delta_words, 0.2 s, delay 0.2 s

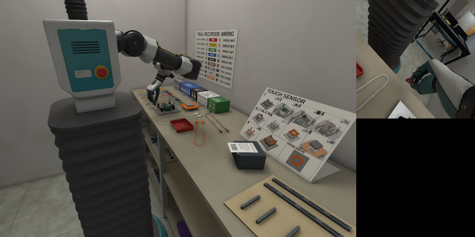R -162 406 1192, 0 100 -1, -78 -1 -63, 0, tips 15 40 124, 23 54 125, 6 53 125, -10 43 56, -22 42 51. Base. Camera 534, 0 41 91, 100 1 0

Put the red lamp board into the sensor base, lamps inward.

R right 8 down 1 away 83 cw 8 tipright 1 open 1t501514495i499494497m499493497r500500500l501499501
